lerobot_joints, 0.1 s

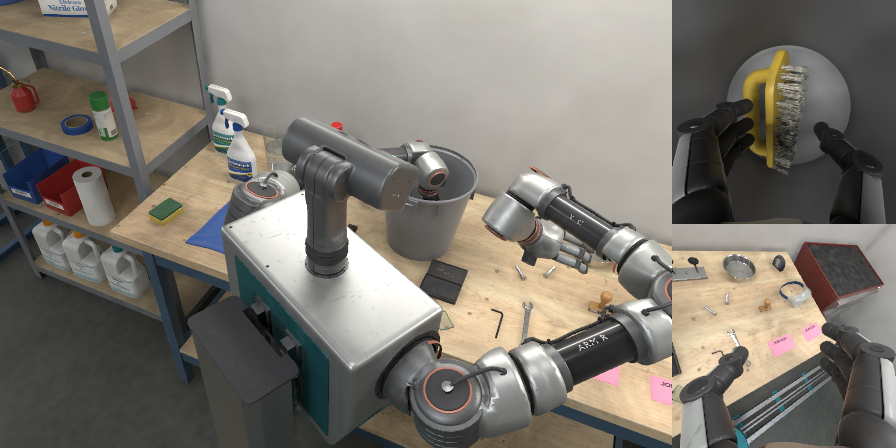R joints 104 25 -94 110 -126 98 -22, 598 -120 373, 72 -24 -65, 6 -91 40, 84, tips 0 -52 145, 23 51 147, 0 50 147, -23 50 147. L joints 67 35 -75 51 -114 74 -65, 700 363 68, 12 12 -98, 15 -98 -10, 70, tips 0 45 145, 23 -43 146, 0 -43 147, -23 -43 147. Torso joints 878. Base. Camera -326 -491 1213, 47 58 -66, 79 -61 2
{"right_j1.pos": 104.2, "right_j2.pos": 25.4, "right_j3.pos": -93.9, "right_j4.pos": 110.4, "right_j5.pos": -125.5, "right_j6.pos": 98.2, "right_j7.pos": -21.8, "right_grip.pos": 67, "right_thumb_x.pos": 0.0, "right_thumb_y.pos": -51.7, "right_thumb_z.pos": 144.8, "right_index_x.pos": 23.0, "right_index_y.pos": 50.6, "right_index_z.pos": 147.0, "right_middle_x.pos": 0.0, "right_middle_y.pos": 50.1, "right_middle_z.pos": 146.5, "right_ring_x.pos": -23.0, "right_ring_y.pos": 50.4, "right_ring_z.pos": 146.7, "left_j1.pos": 67.0, "left_j2.pos": 35.2, "left_j3.pos": -75.4, "left_j4.pos": 51.3, "left_j5.pos": -114.2, "left_j6.pos": 74.2, "left_j7.pos": -64.6, "left_grip.pos": 55, "left_thumb_x.pos": 0.0, "left_thumb_y.pos": 44.6, "left_thumb_z.pos": 145.0, "left_index_x.pos": 23.0, "left_index_y.pos": -42.8, "left_index_z.pos": 146.5, "left_middle_x.pos": 0.0, "left_middle_y.pos": -43.0, "left_middle_z.pos": 146.5, "left_ring_x.pos": -23.0, "left_ring_y.pos": -43.1, "left_ring_z.pos": 146.5, "t1.pos": 878.3, "forward.pos": 0.0, "left.pos": 0.0, "turn_left.pos": 0.0}

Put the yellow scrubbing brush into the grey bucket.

{"right_j1.pos": 104.2, "right_j2.pos": 25.4, "right_j3.pos": -93.9, "right_j4.pos": 110.4, "right_j5.pos": -125.5, "right_j6.pos": 98.2, "right_j7.pos": -21.8, "right_grip.pos": 67, "right_thumb_x.pos": 0.0, "right_thumb_y.pos": -52.1, "right_thumb_z.pos": 144.8, "right_index_x.pos": 23.0, "right_index_y.pos": 50.9, "right_index_z.pos": 147.0, "right_middle_x.pos": 0.0, "right_middle_y.pos": 50.4, "right_middle_z.pos": 146.5, "right_ring_x.pos": -23.0, "right_ring_y.pos": 50.7, "right_ring_z.pos": 146.7, "left_j1.pos": 69.5, "left_j2.pos": 36.9, "left_j3.pos": -75.2, "left_j4.pos": 54.5, "left_j5.pos": -113.5, "left_j6.pos": 77.6, "left_j7.pos": -63.8, "left_grip.pos": 57, "left_thumb_x.pos": 0.0, "left_thumb_y.pos": 45.3, "left_thumb_z.pos": 145.0, "left_index_x.pos": 23.0, "left_index_y.pos": -44.2, "left_index_z.pos": 146.5, "left_middle_x.pos": 0.0, "left_middle_y.pos": -43.6, "left_middle_z.pos": 146.5, "left_ring_x.pos": -23.0, "left_ring_y.pos": -43.9, "left_ring_z.pos": 146.5, "t1.pos": 878.4, "forward.pos": 0.0, "left.pos": -0.1, "turn_left.pos": 0.0}
